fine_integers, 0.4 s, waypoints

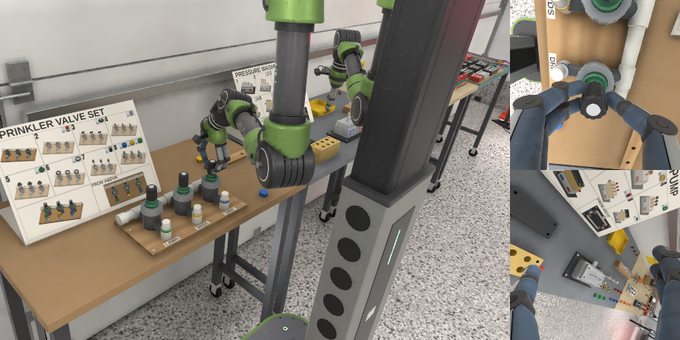R 389 -486 261, 53 -46 -71, 53 -47 70, 126, tips 0 -75 146, 12 74 147, -12 74 147. L 382 101 129, -2 1 -100, 100 3 -2, 21, tips 0 20 145, 12 -18 146, -12 -18 146. Camera -433 893 792, 55 -67 -50, -73 -67 11
38859,-48590,26078,21830,9941,4131,12610,0,-7486,14559,1152,7367,14672,-1151,7367,14672,38175,10139,12873,-21731,-22443,64,2093,0,1975,14480,1151,-1844,14558,-1152,-1811,14573

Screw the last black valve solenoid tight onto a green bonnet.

38836,-48587,26088,21833,9942,4138,12610,0,-7483,14560,1151,7360,14675,-1152,7360,14675,38122,10259,12929,-24411,-19716,-92,594,0,1173,14231,1151,-1439,14429,-1151,-1386,14435
